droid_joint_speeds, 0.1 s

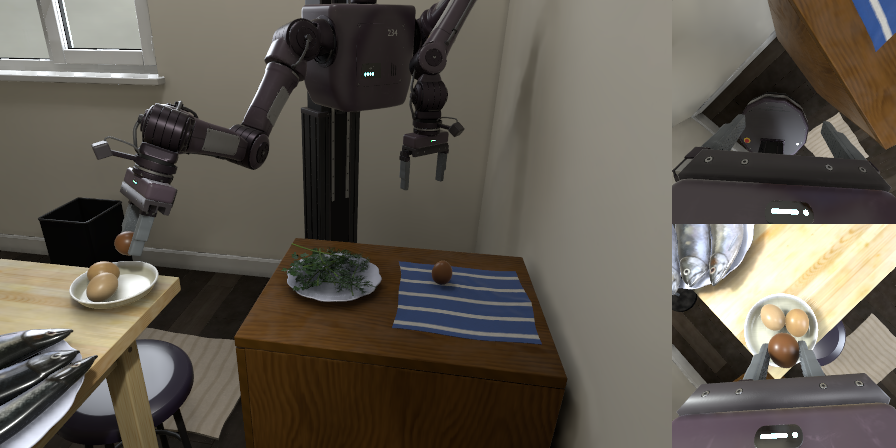R joints 13 35 49 79 -32 -93 61, 376 -742 832, 3 -43 -90, -99 -10 1, 40. L joints 128 -10 -132 108 -34 23 -155, 372 -47 815, 0 0 -100, 0 -100 0, 110. Torso joints 631. Camera 1173 -858 1192, -75 52 -41, 56 83 0

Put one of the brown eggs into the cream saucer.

[-0.15, -0.02, -0.05, -0.06, -0.04, 0.18, -0.07, 0.66, 0.00, 0.00, 0.00, 0.00, 0.00, 0.00, 0.00, 0.00, 0.000]
